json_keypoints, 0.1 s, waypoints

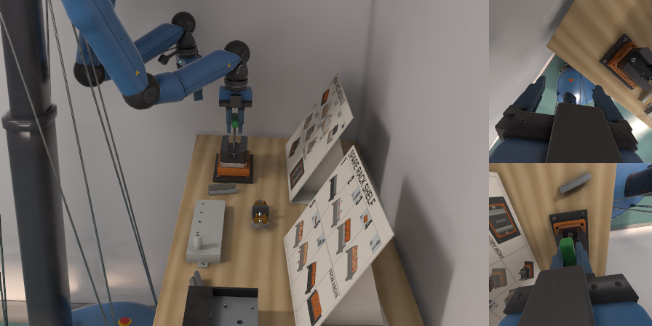R 443 111 1016, 0 0 -100, -100 -6 0, 22. L 294 334 1051, 11 6 -99, 47 -88 0, 94. Base. Camera 499 -1695 1700, -1 92 -40, 100 3 4
{"right": {"points": [443.0, 111.1, 1136.3, 464.1, 112.4, 1016.3, 422.4, 110.1, 1016.2]}, "left": {"points": [280.9, 326.3, 1169.9, 321.3, 283.3, 1050.9, 267.7, 383.9, 1051.0]}, "base": [0.0, 0.0, 0.000]}

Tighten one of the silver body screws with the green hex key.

{"right": {"points": [443.0, 110.9, 1136.7, 453.1, 109.9, 1016.7, 433.2, 112.5, 1016.6]}, "left": {"points": [281.3, 325.8, 1170.1, 321.7, 282.7, 1051.1, 268.6, 383.5, 1051.2]}, "base": [0.0, -0.1, 0.000]}
